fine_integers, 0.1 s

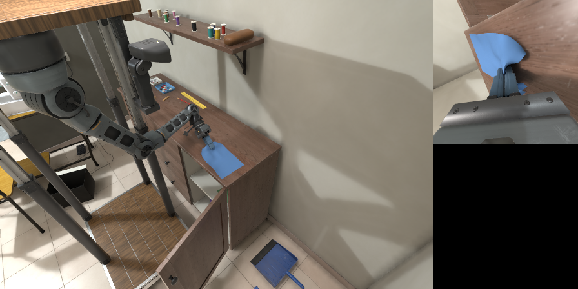R 307 524 831, 72 -1 -69, -69 0 -72, 6. Camera 1035 9 1650, -59 45 -67, 64 76 -5
30668,52438,83095,-17478,17475,-7549,621

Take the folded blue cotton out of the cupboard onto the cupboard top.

30341,52514,82686,-17511,17494,-7524,0
